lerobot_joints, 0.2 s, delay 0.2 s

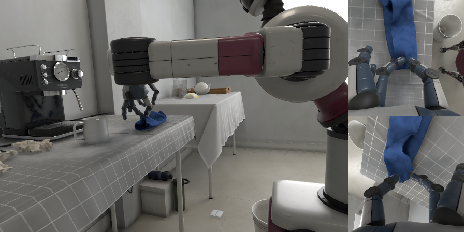R joints 136 11 85 37 -84 -104 -8, 809 -184 837, -13 -9 -99, 81 56 -16, 24, tips 0 -24 144, 23 102 130, 0 18 145, -23 102 130. L joints 127 26 96 83 104 69 -127, 730 -2 813, 3 -50 -86, -100 2 -4, 0, tips 0 9 146, 23 -78 145, 0 -8 147, -23 -78 145. Torso joints 15. Camera 245 823 948, 39 -91 -16, -92 -39 -5
{"right_j1.pos": 136.1, "right_j2.pos": 10.8, "right_j3.pos": 85.0, "right_j4.pos": 37.3, "right_j5.pos": -83.8, "right_j6.pos": -103.7, "right_j7.pos": -8.4, "right_grip.pos": 19, "right_thumb_x.pos": 0.0, "right_thumb_y.pos": -23.9, "right_thumb_z.pos": 144.1, "right_index_x.pos": 23.0, "right_index_y.pos": 101.6, "right_index_z.pos": 130.1, "right_middle_x.pos": 0.0, "right_middle_y.pos": 18.2, "right_middle_z.pos": 144.7, "right_ring_x.pos": -23.0, "right_ring_y.pos": 101.7, "right_ring_z.pos": 129.7, "left_j1.pos": 126.6, "left_j2.pos": 25.6, "left_j3.pos": 95.9, "left_j4.pos": 82.7, "left_j5.pos": 104.2, "left_j6.pos": 69.5, "left_j7.pos": -126.9, "left_grip.pos": 0, "left_thumb_x.pos": 0.0, "left_thumb_y.pos": 8.6, "left_thumb_z.pos": 145.7, "left_index_x.pos": 23.0, "left_index_y.pos": -78.0, "left_index_z.pos": 145.1, "left_middle_x.pos": 0.0, "left_middle_y.pos": -7.9, "left_middle_z.pos": 147.2, "left_ring_x.pos": -23.0, "left_ring_y.pos": -78.0, "left_ring_z.pos": 145.1, "t1.pos": 14.9}

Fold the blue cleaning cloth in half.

{"right_j1.pos": 135.8, "right_j2.pos": 12.8, "right_j3.pos": 84.7, "right_j4.pos": 38.8, "right_j5.pos": -82.1, "right_j6.pos": -100.0, "right_j7.pos": 6.0, "right_grip.pos": 24, "right_thumb_x.pos": 0.0, "right_thumb_y.pos": -24.8, "right_thumb_z.pos": 145.1, "right_index_x.pos": 23.0, "right_index_y.pos": 102.6, "right_index_z.pos": 129.1, "right_middle_x.pos": 0.0, "right_middle_y.pos": 23.2, "right_middle_z.pos": 146.7, "right_ring_x.pos": -23.0, "right_ring_y.pos": 102.7, "right_ring_z.pos": 128.7, "left_j1.pos": 126.6, "left_j2.pos": 25.6, "left_j3.pos": 95.9, "left_j4.pos": 82.6, "left_j5.pos": 104.2, "left_j6.pos": 69.5, "left_j7.pos": -126.9, "left_grip.pos": 0, "left_thumb_x.pos": 0.0, "left_thumb_y.pos": -19.0, "left_thumb_z.pos": 128.9, "left_index_x.pos": 23.0, "left_index_y.pos": -77.9, "left_index_z.pos": 145.2, "left_middle_x.pos": 0.0, "left_middle_y.pos": 32.0, "left_middle_z.pos": 119.8, "left_ring_x.pos": -23.0, "left_ring_y.pos": -77.9, "left_ring_z.pos": 145.2, "t1.pos": 14.9}
